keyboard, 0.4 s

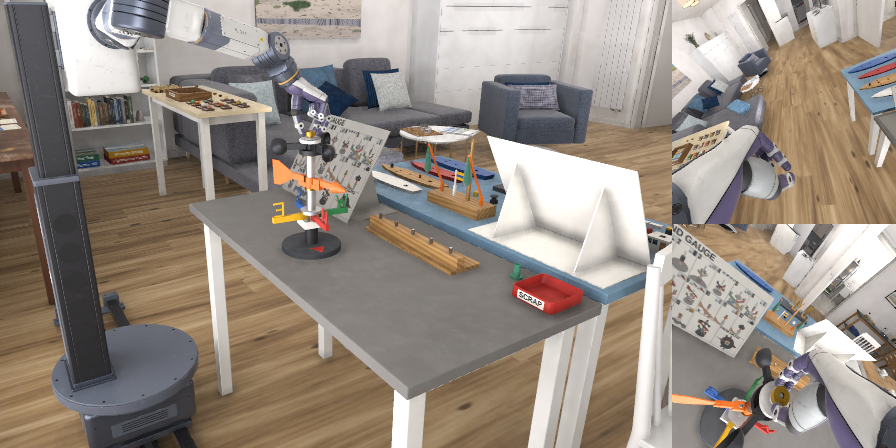R -64 280 1383, 0 100 0, 89 0 45, 21, tips 15 29 124, 24 64 125, 6 65 125, -10 42 56, -22 42 51. L -536 86 2115, 11 99 -9, -62 0 -78, 0, tips 15 -38 125, 16 -56 126, 6 -44 74, -10 -40 66, -22 -39 59. Base. Camera 598, 0 36 93, 100 0 0

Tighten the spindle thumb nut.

R> d1 r1 e19 x15
